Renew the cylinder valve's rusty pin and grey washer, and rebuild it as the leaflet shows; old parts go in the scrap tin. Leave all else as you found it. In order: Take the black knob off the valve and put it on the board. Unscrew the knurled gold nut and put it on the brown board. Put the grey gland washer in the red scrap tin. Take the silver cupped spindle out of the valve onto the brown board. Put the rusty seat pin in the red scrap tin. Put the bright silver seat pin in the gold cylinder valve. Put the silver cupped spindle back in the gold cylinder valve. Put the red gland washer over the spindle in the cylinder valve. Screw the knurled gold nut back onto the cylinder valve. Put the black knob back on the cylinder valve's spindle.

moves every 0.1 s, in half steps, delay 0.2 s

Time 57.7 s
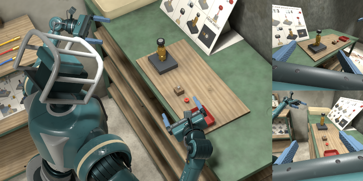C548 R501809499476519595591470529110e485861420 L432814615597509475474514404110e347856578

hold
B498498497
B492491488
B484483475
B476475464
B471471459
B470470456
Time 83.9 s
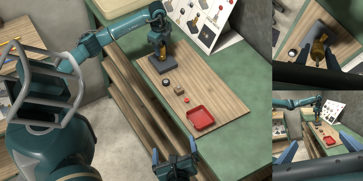C548 R494793451496519598595470510110e462845376 L488835599500600500576500565041e418800580

L498500501500614500500
L500500500500616500500
L500498500499616498500
L500500500499616498500
L500500500500614500500
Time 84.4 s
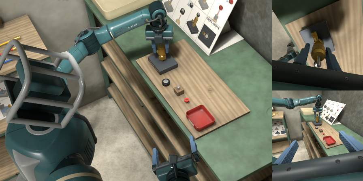C548 R494793451496519598595470510110e462845376 L488834599500600500594501467041e417797581

L501500502500616500500
L500500500500616500500
L500500500500618500500
L500500500500616500500
L500500500500614500500
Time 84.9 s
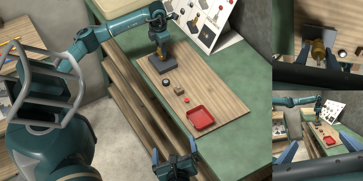C548 R494793451496519598595470510110e462845376 L488835599500600500519500402041e417795582

L500500500500616500500
L500500500500618500500
L500500500498618501500
L500500500498616501500
L500500500500614500500
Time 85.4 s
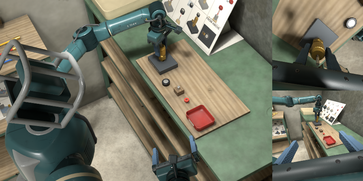C548 R494793451496519598595470510110e462845376 L488835599500600501425500434041e416794582

L500500500499614498500
L500500500500616500500
L500500500500618500500
L502498499500618500500
L500498500500614500500
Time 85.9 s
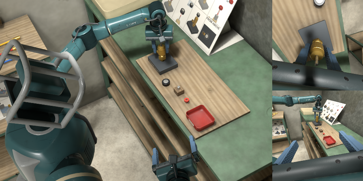C548 R494793451496519598595470510110e462845376 L488835599500600501405500531041e416792583

L500500500500608500500
L500502500500570500500
L500500500500528500500
L500500500
L500500500500500500460
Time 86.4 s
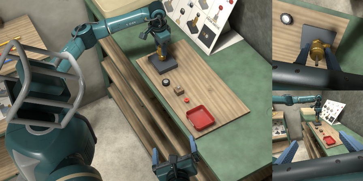C548 R494793451496519598595470510110e462845376 L488834599501600500458500591041e415792583

hold
hold
hold
L499500503500492500500
L499500503500452500500
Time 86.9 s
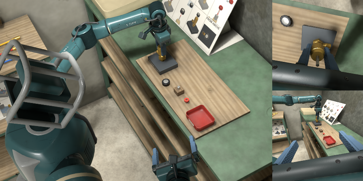C548 R494793451496519598595470510110e462845376 L488834599501600500459500591033e416792583

L499500503500410500500
L499500503500388500500
L499500503500382500500
L499500503500382500500
L497500503500382500500
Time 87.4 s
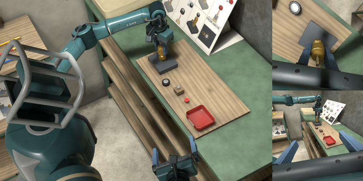C548 R494793451496519598595470510110e462845376 L488834599501600500414500550033e416792583

L497500503500382500500
L497500503500382500500e501514497
L497500503500380500500
L497500503500382500500
L497500503500382500500
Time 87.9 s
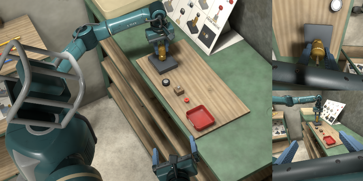C548 R494793451496519598595470510110e462845376 L488834599500600501413501451033e417795582

L497500503500382500500
L495500502500380500500
L495500502500382500500
L496500502500382500500
L496500502500382500500
